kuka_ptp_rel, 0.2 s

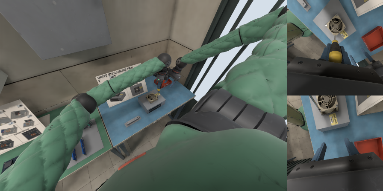R joints -4 107 -37 112 129 -42 -95, 485 -628 163, 5 42 -91, 100 -9 1, 60. L joints 65 -20 -83 86 64 -103 134, 461 -478 255, 1 -1 -100, 53 -85 1, 29. Torso joints 878. Base. Head -38 50. Camera 122 -60 772, 50 -39 -77, -62 -79 0

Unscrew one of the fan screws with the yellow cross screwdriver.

R: PTP_REL {A1 -0.02, A2 0.01, A3 0.06, A4 0.03, A5 -0.04, A6 -0.02, A7 0.07}
L: PTP_REL {A1 -5.07, A2 -0.65, A3 4.11, A4 0.17, A5 -5.81, A6 -4.63, A7 -0.81}
L: GRIP(0.0)
